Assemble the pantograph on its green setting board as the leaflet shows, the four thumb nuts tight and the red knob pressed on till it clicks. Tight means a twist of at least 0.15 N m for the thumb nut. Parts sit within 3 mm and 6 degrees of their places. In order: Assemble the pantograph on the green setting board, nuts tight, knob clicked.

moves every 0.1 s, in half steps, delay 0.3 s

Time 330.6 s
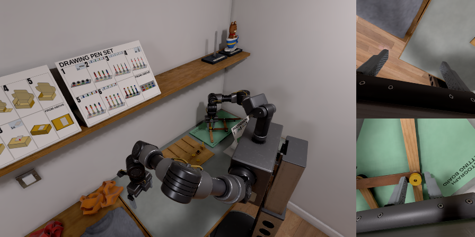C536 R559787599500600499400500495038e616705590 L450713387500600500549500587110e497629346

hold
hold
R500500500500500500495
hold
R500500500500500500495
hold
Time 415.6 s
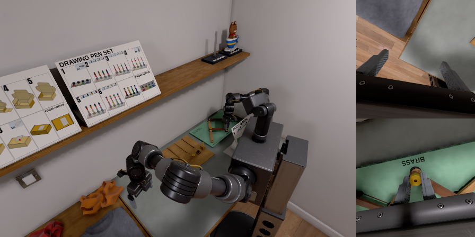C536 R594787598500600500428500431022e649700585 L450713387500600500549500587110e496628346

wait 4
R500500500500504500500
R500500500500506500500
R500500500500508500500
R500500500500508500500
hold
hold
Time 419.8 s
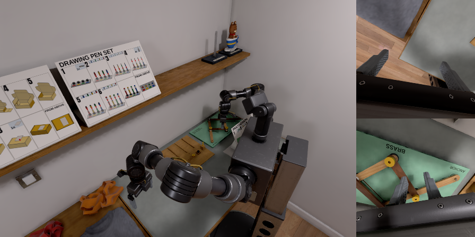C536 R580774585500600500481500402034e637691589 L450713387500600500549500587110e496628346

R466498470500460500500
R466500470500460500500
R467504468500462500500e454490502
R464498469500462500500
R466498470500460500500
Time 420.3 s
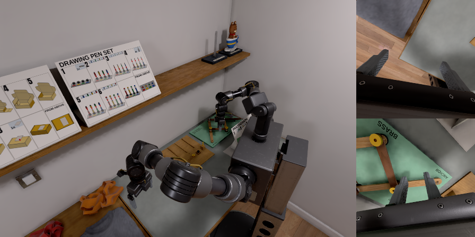C536 R572774578501600501515500401034e626686590 L450713387500600500549500587110e496627345

R466498470498460499500
R466500470498460499500
R464500469499460502500
R467500468499460502500
R467500468500460500500e453490495
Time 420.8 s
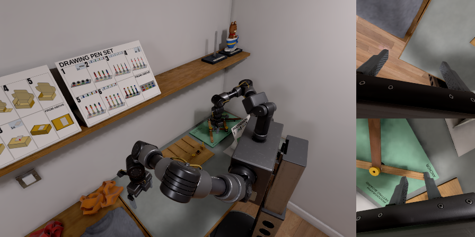C536 R564774570501600500547500412034e614684590 L450713387500600500549500587110e496628346

R469500469500460500500
R466500470500460500500
R466500470500460500500
R466500470500460500500
R467500468500460500500
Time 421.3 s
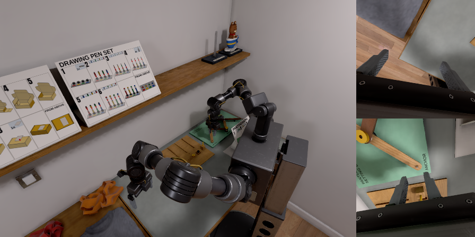C536 R555774563500600500574500432034e603682589 L450713387500600500549500587110e496628346

R469500469500460500500
R469500469500460500500e455492487
R468500471500460500500
R466500470499460502500
R466500470499460502500
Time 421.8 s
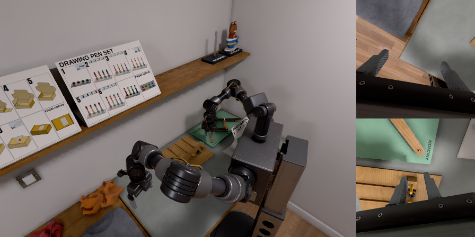C536 R547774555501600501592500461034e591681586 L450713387500600500549500587110e496628346

R468500471500460500500
R466500470500460500500
R467500468500462500500
R467500468500460500500
R469498469500460500500e458490477
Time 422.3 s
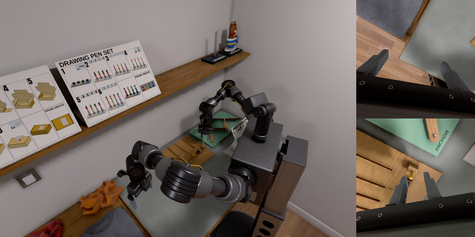C536 R539774548500600500600500494034e581681582 L450713387500600500549500587110e496628346

R468500471500460500500
R468500471499462502500
R468502471500462500500
R466504470500464500500
R466510470500468500500
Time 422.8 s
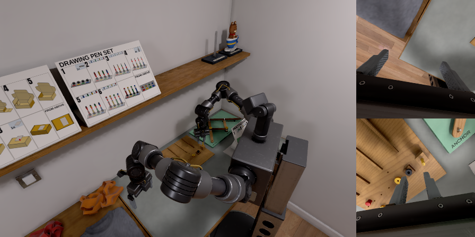C536 R531774540500600501596500528034e570679577 L450713387500600500549500587110e497628346

R468516471499474502500
R468522471500478500500
R469526473500480500500
R472528475500484500500
R479528480499486502500
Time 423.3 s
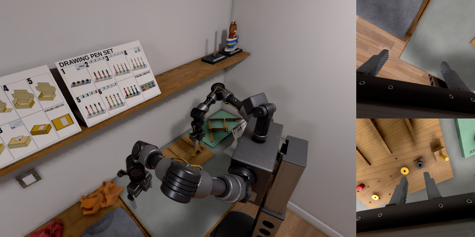C536 R523777533500600500585500552034e561681570 L450713387500600500549500587110e497628346

R485528486
R493528492500494500500
R497526496500498500500
R500522500
R500516500
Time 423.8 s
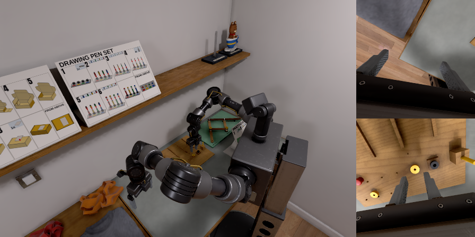C536 R517784528500600500579500562034e555687566 L450713387500600500549500587110e497628346

R502512501
hold
hold
hold
hold
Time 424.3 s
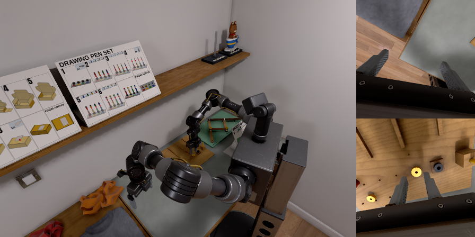C536 R517788528500600500578500563034e554689566 L450713387500600500549500587110e496628346

R500500500
R500502500
R500506500
R500510500
R502512501
R502512501
R502512501
R500512500
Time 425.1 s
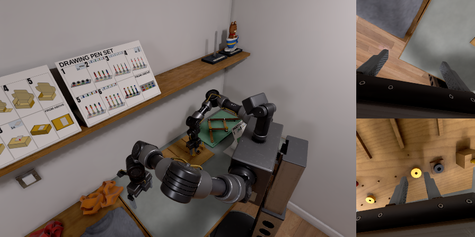C536 R517789528500600500578500562034e554691566 L450713387500600500549500587110e496628346

R501512498
R501512498
R500512500
R500510500
R500510500
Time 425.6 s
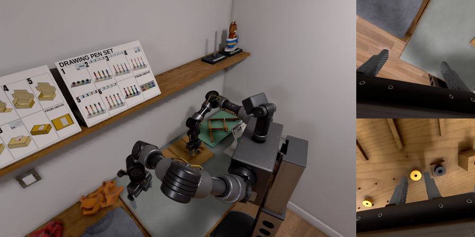C536 R517792528500600500578500563034e554693566 L450713387500600500549500587110e496628346

R500512500
R500512500
R500512500
R500508500
R502506501
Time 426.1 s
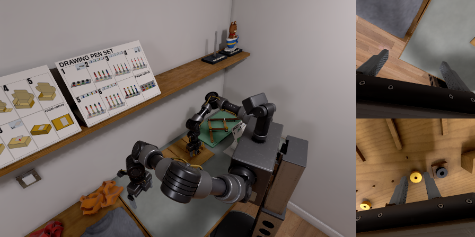C536 R517795528500600500578500562034e554695565 L450713387500600500549500587110e496628346

hold
hold
R500500500
hold
hold
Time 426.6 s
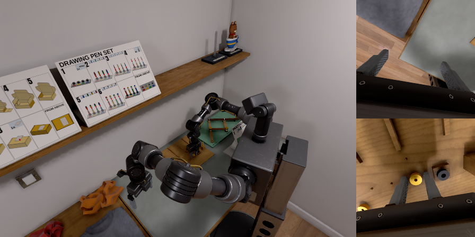C536 R517797528500600500578500562034e554696565 L450713387500600500549500587110e496628346

R500500500500500500466
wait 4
R500498500
R500496500
R500492500
R500490500
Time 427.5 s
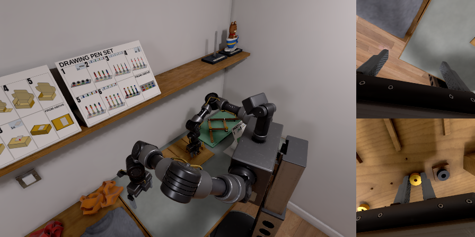C536 R517797528500600500578500562022e554696565 L450713387500600500549500587110e496628346

R500488500
R500486500
R500484500
R500482500
R502480501
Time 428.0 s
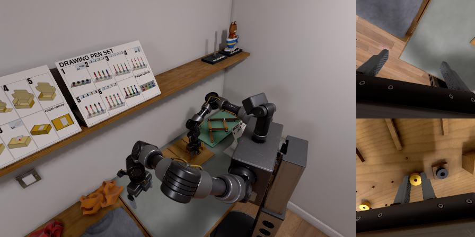C536 R517795528500600500578500563022e554694565 L450713387500600500549500587110e496628346

R501474503
R503468504
R502462505
R503458508
R503456513
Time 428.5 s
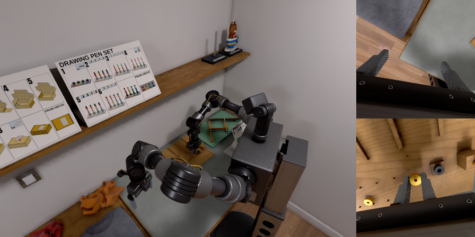C536 R517789528500600500578500562022e555691566 L450713387500600500549500587110e496628346

R508458520
R513464531
R519470538
R523476547
R528480552
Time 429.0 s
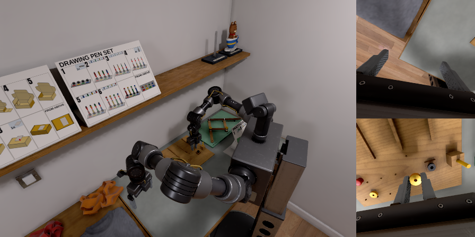C536 R519779532500600500578500562022e559684569 L450713387500600500549500587110e496628346

R534486557
R540488563e557486533
R547492566500498500500
R551496568
R556498571501496498500
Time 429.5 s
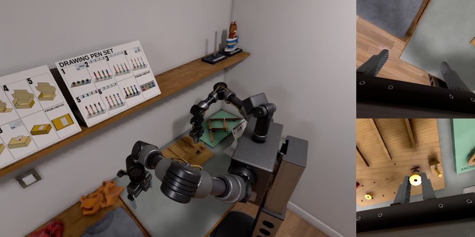C536 R526775545500600500578500563022e571680577 L450713387500600500549500587110e496628346

R557498573
R557498573
R556500572502498501500e577500525
R555500570
R555500570500498500500
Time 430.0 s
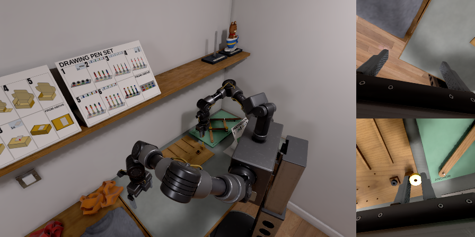C536 R539774562500600500577500564022e590680585 L450713387500600500549500587110e496628346

R555502570500498500500
R556500571500498500500
R556500571500496500500
R556498571e563500504
R554500571
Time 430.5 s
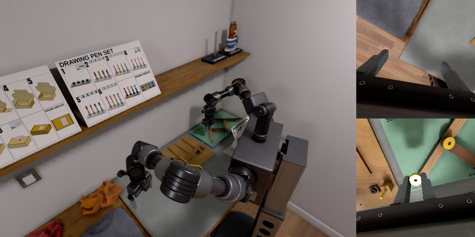C536 R553774579500600500575500566022e608681590 L450713387500600500549500587110e496628346

R552500571502498501500
R554502571
R556500571501498498500
R556500571501498498500
R556500572
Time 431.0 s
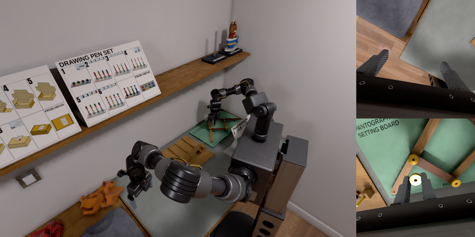C536 R566774597499600500574500568022e622683590 L450713387500600500549500587110e496628346

R556500572502496501500
R556500571
R556500568
R550500565501498498500e510498498
R545500558
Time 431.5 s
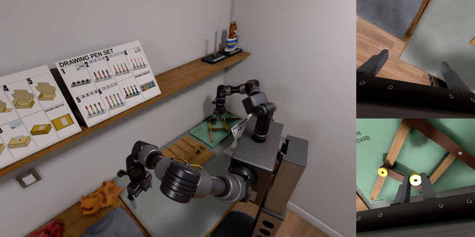C536 R580774614499600500572500569022e632685590 L450713387500600500549500587110e496628346

R538502550
R532504538
R527504531
R522504527
R518504522
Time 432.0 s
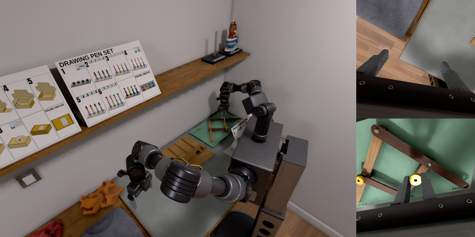C536 R590775628500600500571500570022e633686589 L450713387500600500549500587110e496628346

R514502516
R508500511
R504500504
hold
hold
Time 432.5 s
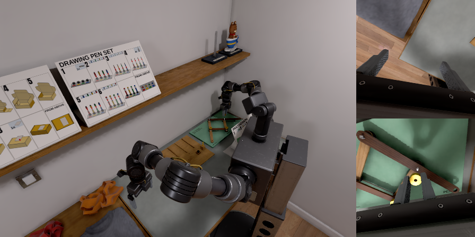C536 R595776633500600500571499570022e633686589 L450713387500600500549500587110e496628346

R500500500
R500502500
R500504500
R500506500
R502510501499500502500
R502512501
R502512501
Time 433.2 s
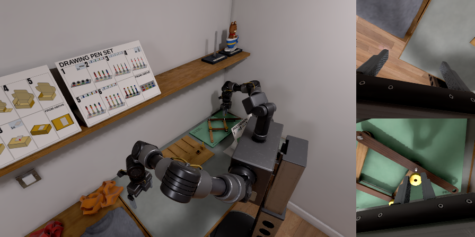C536 R595776633500600501571499570022e632686590 L450713387500600500549500587110e496628346

R500512500
R500512500
R500512500
R500510500
R499510502
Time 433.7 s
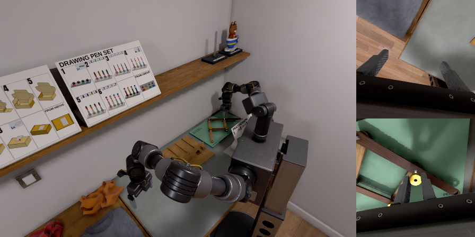C536 R595779633500600500572500570022e632688590 L450713387500600500549500587110e496628346

R499510502
R499512502
R500510500e500514500
R500508500
hold
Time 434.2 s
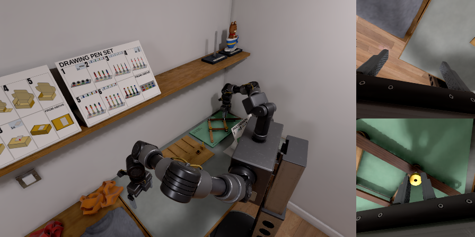C536 R595782633500600500571500570022e631689590 L450713387500600500549500587110e496628346

R500504500
hold
R501504498
R500502500
R500504500
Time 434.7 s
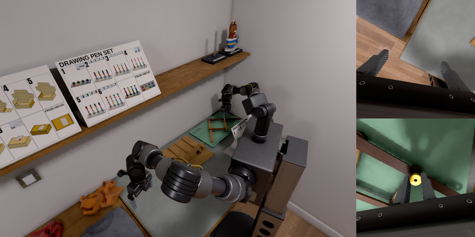C536 R595784634500600500572500570022e631691590 L450713387500600500549500587110e497628346

R500504500
hold
R500502500
R500502500
R500504500
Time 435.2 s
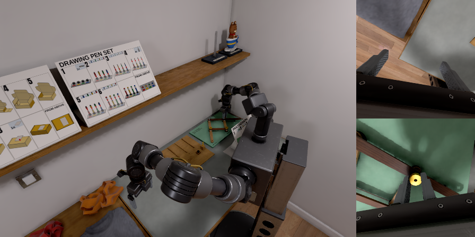C536 R595785634500600500572500570022e631691590 L450713387500600500549500587110e497628346

R500504500
R500504500
hold
hold
R500500500
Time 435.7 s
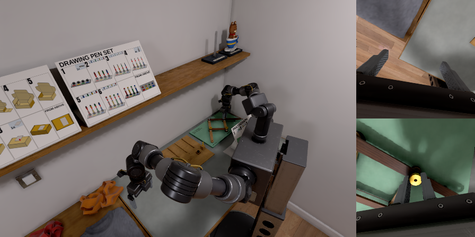C536 R595786634500600500572500570022e631691590 L450713387500600500549500587110e497628346

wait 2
R500500500500504500500
R500502500500510500500
R500502500500520500500
R500502500500530500500
R500504500500538500500
R500504500500540500500
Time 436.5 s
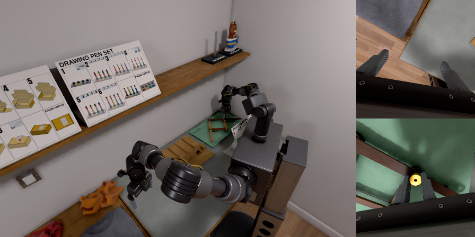C536 R595786633500600500574500567022e631692590 L450713387500600500549500587110e497628346

R500502500500540500500
R502502501500540500500
R502502501500542500500
R502504501500542500500
R502502501500540500500
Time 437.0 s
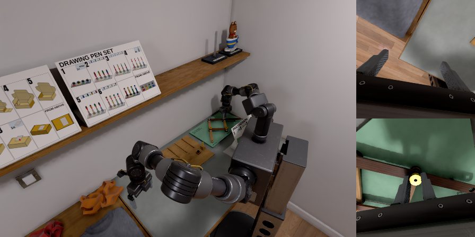C536 R595786633500600500591500541022e631693590 L450713387500600500549500587110e497628346

R502502501500540500500
R501504503500540500500
R502504501500540500500
R500502500500540500500
R502502501501540498500
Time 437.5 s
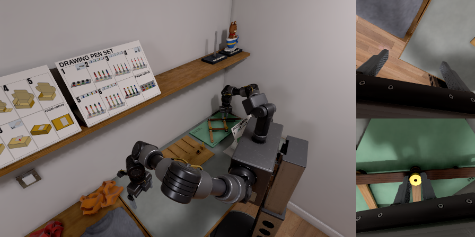C536 R595786633500600500600500508022e631694590 L450713387500600500549500587110e497628346

R502504501500540500500
R502504501500540500500
R502502501500540500500
R502502501501540498500
R502504501500540500500
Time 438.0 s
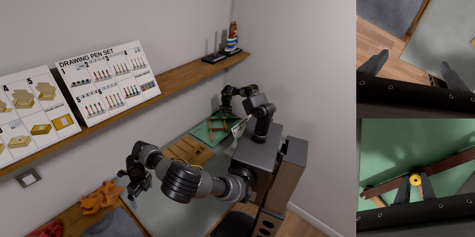C536 R595786633500600500597500475022e631695590 L450713387500600500549500587110e497628346

R502504501500540500500
R502502501500540500500
R502502501501540498500
R502504501500540500500
R502504501500540500500
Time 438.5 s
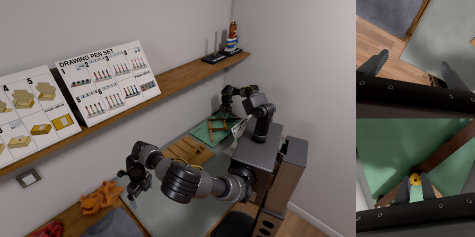C536 R595786633500600500583500444022e632696590 L450713387500600500549500587110e497628346

R502502501500540500500
R502502501501540498500
R502504501500540500500
R502504501500540500500
R503502499500540500500
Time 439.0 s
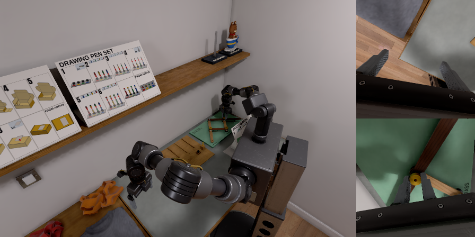C536 R595786633500600500560500420022e632696590 L450713387500600500549500587110e497628346

R503502499501540498500
R503504499500540500500
R502504501498540499500
R503502499498540499500
R503502499499540497500
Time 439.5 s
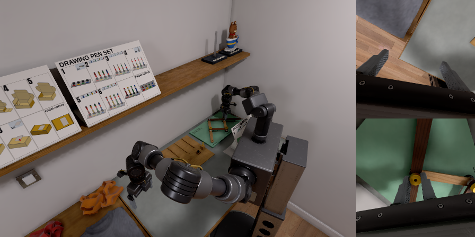C536 R595786633500600501530501405022e632697590 L450713387500600500549500587110e497628346

R503504499501540498500
R503504499500540500500
R503502499500540500500
R503502499498540499500
R503504499498540499500
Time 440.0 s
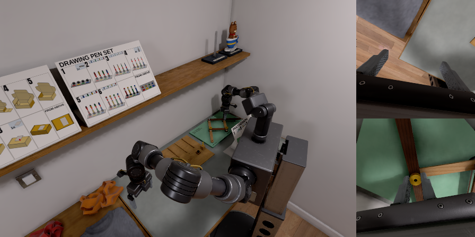C536 R595786633500600500497500400022e632698590 L450713387500600500549500587110e497628346

R501504498498538499500
R501502498501538498500
R501502498499540497500
R501504498498540499500
R503504499498540499500
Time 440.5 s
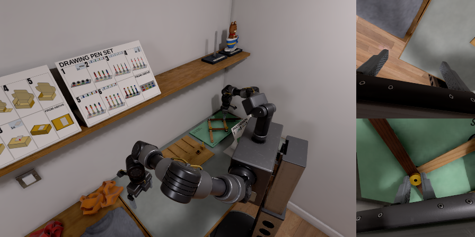C536 R595786633500600500464500407022e632699590 L450713387500600500549500587110e497628346

R501502498500540500500
R501502498500540500500
R501502498498536499500
R501504498498528499500
R501504498498518499500
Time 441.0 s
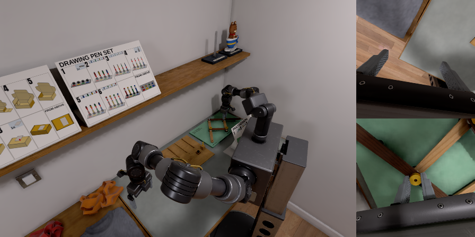C536 R595786633500600500435500424022e633700590 L450713387500600500549500587110e497628346

hold
hold
hold
R500500500500500500500
hold
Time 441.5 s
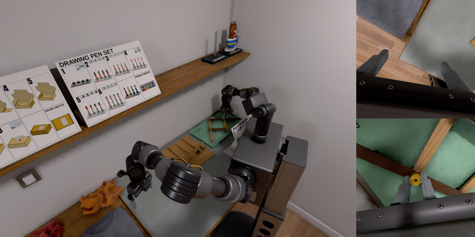C536 R595786633500600500423500437022e632700590 L450713387500600500549500587110e497628346

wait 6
R500500500500500500514
R500500500500500500511
hold
hold
R500500500500496500500
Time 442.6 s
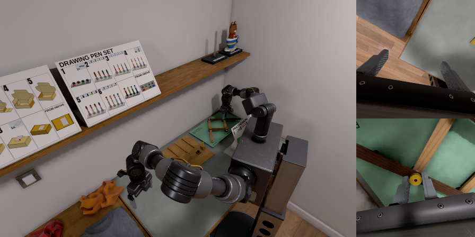C536 R595786633500600500423500437036e632700590 L450713387500600500549500587110e497628346

R501502498498478499500
R501502498498454499500
R500502500500426500500
R500500500500408500500
R502500501500398500500
